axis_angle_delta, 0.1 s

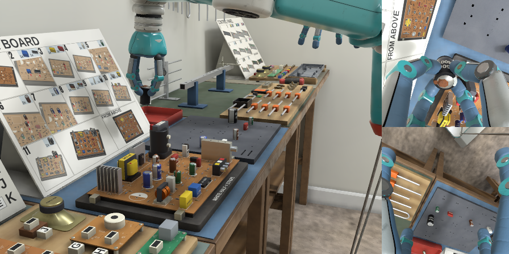R 286 49 210, 0 0 -100, 0 100 0, 126, tips 0 -73 123, 72 0 123, 0 72 123, -72 0 123. L 517 468 122, 8 1 -100, -11 -99 -2, 19, tips 0 16 123, 16 0 122, 0 -16 123, -16 0 123. Base. Camera -154 1114 296, 62 -74 -27, -77 -64 0

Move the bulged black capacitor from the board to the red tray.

right position: 0.0 0.0 0.0; rotation: 0.89 -0.34 -0.32 0.1
left position: 4.1 -4.2 0.0; rotation: 0.09 -0.05 -0.99 14.1; gripper: 0.3; thumb: 0.0 -1.3 -0.6; index: -1.6 0.0 -0.9; middle: -0.1 1.8 -0.9; ring: 1.7 0.0 -0.9
